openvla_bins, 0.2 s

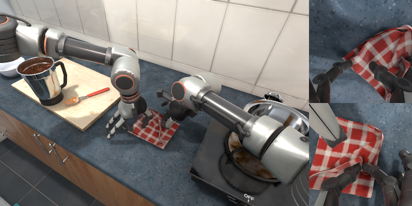R 37 70 703, -44 50 75, 26 -72 64, 0, tips 0 -7 146, 23 77 145, 0 9 148, -23 77 145. L -63 86 680, 7 70 71, 96 -24 14, 30, tips 0 25 144, 23 -103 129, 0 -23 146, -23 -103 129. Camera 1418, 1 -72 -69

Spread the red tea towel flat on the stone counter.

128 128 128 128 128 128 0 128 128 128 128 128 128 128 128 128 128 128 128 131 128 129 128 128 128 44 128 128 128 128 128 128 128 128 128 128 128 128
